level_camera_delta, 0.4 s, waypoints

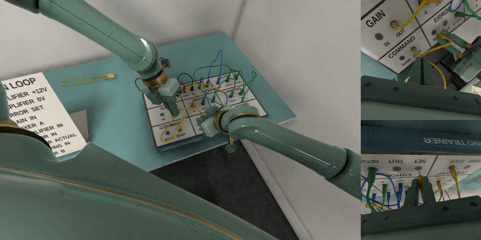R 78 506 291, -38 78 50, -79 0 -61, 11. L -19 449 287, 38 90 -23, 79 -44 -42, 3. Base. Head 26 60. Camera 606, 0 87 49, 100 0 0

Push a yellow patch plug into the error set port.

R499513500500500500489 L500500500500500500497 B500500500 E500500
